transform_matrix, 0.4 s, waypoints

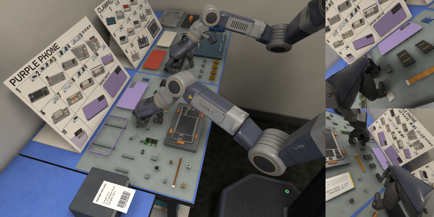R 531 -228 67, 0 0 -100, 84 55 0, 26, tips 16 18 106, 17 75 107, 6 44 75, -10 40 66, -21 39 60. L 581 16 1, 0 0 -100, -100 -7 0, 17, tips 17 -25 106, 17 -70 108, 6 -44 74, -10 -40 66, -22 -39 60. Base. Camera 346 537 636, 23 -67 -71, -95 -30 -3
right matrix: -0.546 0.838 -0.005 0.531 0.838 0.546 0.002 -0.228 0.004 -0.003 -1.000 0.067; gripper: 0.026; thumb: 0.016 0.018 0.106; index: 0.017 0.075 0.107; middle: 0.006 0.044 0.075; ring: -0.010 0.040 0.066; little: -0.021 0.039 0.060
left matrix: 0.074 -0.997 -0.002 0.581 -0.997 -0.074 0.004 0.016 -0.004 0.002 -1.000 0.001; gripper: 0.017; thumb: 0.017 -0.025 0.106; index: 0.017 -0.070 0.108; middle: 0.006 -0.044 0.074; ring: -0.010 -0.040 0.066; little: -0.022 -0.039 0.060
base: 0.000 0.000 0.000

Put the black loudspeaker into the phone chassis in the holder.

right matrix: -0.546 0.838 -0.005 0.532 0.838 0.546 0.002 -0.228 0.004 -0.003 -1.000 0.067; thumb: 0.016 0.018 0.107; index: 0.017 0.076 0.107; ring: -0.011 0.040 0.066; little: -0.021 0.039 0.059
left matrix: 0.083 -0.997 -0.005 0.587 -0.997 -0.083 0.004 0.017 -0.004 0.004 -1.000 0.011; middle: 0.006 -0.044 0.075; little: -0.021 -0.039 0.060
